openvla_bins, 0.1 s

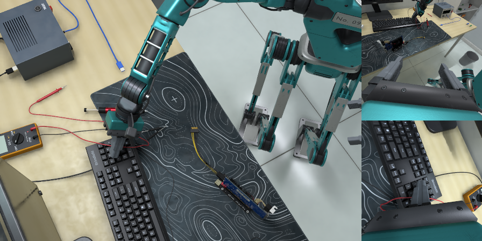R -188 89 1285, -33 81 48, -87 -6 -49, 0. L 443 5 1162, -85 11 51, 16 -88 44, 94. Camera 1282, 4 -40 -91

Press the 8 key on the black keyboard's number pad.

125 130 129 128 128 128 0 128 128 128 128 128 128 255
